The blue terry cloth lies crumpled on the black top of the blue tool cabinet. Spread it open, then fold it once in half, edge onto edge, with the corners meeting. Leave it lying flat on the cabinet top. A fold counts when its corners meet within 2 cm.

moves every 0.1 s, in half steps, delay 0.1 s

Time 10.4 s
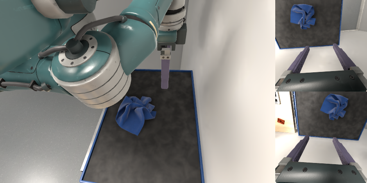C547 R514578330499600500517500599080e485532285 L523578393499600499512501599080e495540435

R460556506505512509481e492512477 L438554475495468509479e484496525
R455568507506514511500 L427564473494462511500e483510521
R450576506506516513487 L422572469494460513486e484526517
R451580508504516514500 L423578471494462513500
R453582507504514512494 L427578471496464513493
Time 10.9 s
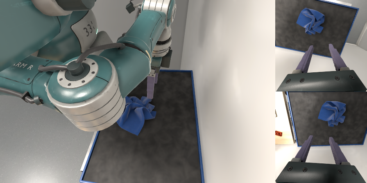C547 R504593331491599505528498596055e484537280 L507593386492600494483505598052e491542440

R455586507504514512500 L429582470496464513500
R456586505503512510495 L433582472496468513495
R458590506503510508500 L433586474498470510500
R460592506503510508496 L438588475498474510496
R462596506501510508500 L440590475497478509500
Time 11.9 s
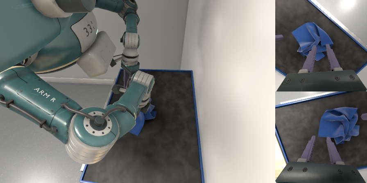C547 R484640334478597511544500590037e476563279 L476638373481597485442501581032e484566437

R482570503500504502500 L474566488500492502500
R488550502502502500497 L480546491
R494526501 L491524497498498500500
hold
hold
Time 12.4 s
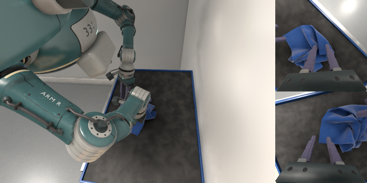C547 R481653334477597512546500589034e472571282 L471650371479597484438500578029e480574433

hold
hold
L500500500
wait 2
R500514500498502500500 L500512500
R500530502500504500500 L500526500
R500542502 L500538500
R500542502500502500500 L500540500
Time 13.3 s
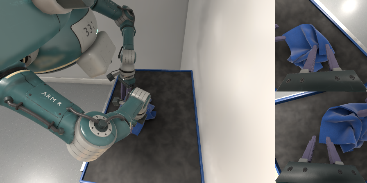C547 R481656334477597512547500588034e472572283 L471653371480597484438500578029e479575433

R500536500 L500536500
R500528500 L498528500
R500516498 L500516500
R500506500
hold
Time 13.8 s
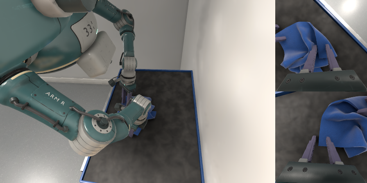C547 R481664334477597512548500588034e471576287 L471660371479596484438500578029e478578431

R500500500500500500466 L500500500500500500490
L500500500500500500490
L500500500500500500490
L500500500500500500490
L500500500500500500491
L500500500500500500491
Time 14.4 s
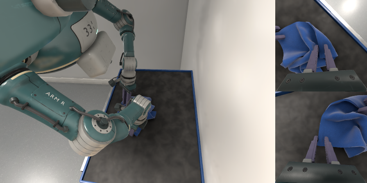C547 R481664334477597512548500588018e471576287 L471661371480597484438500578019e478578431

L500500500500500500491
L500500500500500500495
L500500500500500500495
L500500500500500500495
hold
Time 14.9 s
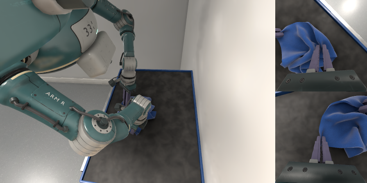C547 R481664334477597512548500588004e471576287 L471661371480596484438500578005e478578431

hold
hold
hold
L500500500500500500490
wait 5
R504484499500502498500 L504484499500498498500
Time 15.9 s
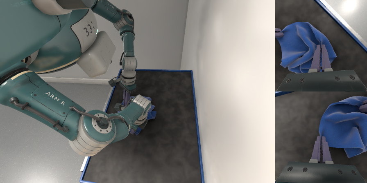C547 R481664334477597512548500588004e471576287 L471661371479597484438500578003e478578431

R508466497499506496500 L510466498499496496500
R517446493499510494500 L520448497499494494500
R523436488497514492500 L528438498499492492500
R536428482496520488500 L542432496498488488500
R543428479498526484500 L552432496498486486500
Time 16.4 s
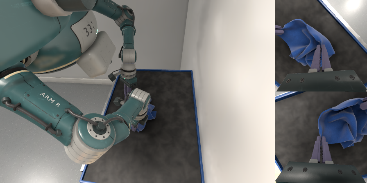C547 R485653333483598512554499584004e472571281 L476650371485597482434504575003e479574434

R549434476497528480500 L560436495498482484500e518468511
R551438478499530480500 L562440495497482482500
R553442478499530480500 L564446494495482481500
R553442476501532480500 L564446492493482483500
R549442476501530480500 L564444494493482483500
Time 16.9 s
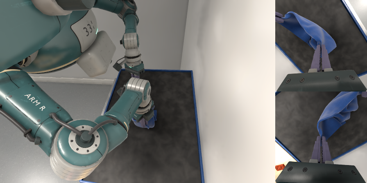C547 R497637327503599513572489569004e472563272 L490635370502598478426516565003e483567437

R551438476503530479500 L566440494493482483500
R551438476505530481500 L564440496493482481500
R551436476505528481500 L564440496493482483500
R549436476507528479500 L566438494491482483500
R549436476507528479500 L566440494491484483500
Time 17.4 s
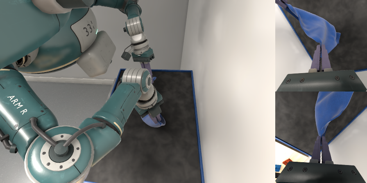C547 R509621321523596513584474548004e470556265 L506620369519595475420530552003e485562439

R547440477509528480500 L566442494489484481500
R549440478509526480500 L566444492489484481500
R550444480511526480500 L566446492487484484500
R550444480513526480500 L565448490487484484500
R548448483513524480500 L565450490487484484500
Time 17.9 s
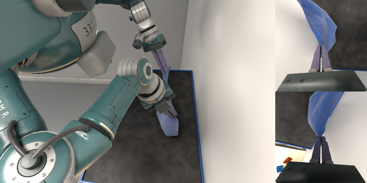C547 R521606316542590514586456525003e467551261 L522606367536588470419546537003e488557439

R548448483515524479500 L567450488487486484500
R548450485515524479500 L567452486487486484500
R548452483515524479500 L565454486485486484500
R546454485517522479500 L565454486485486484500
R542458485517520481500 L561458489485488484500
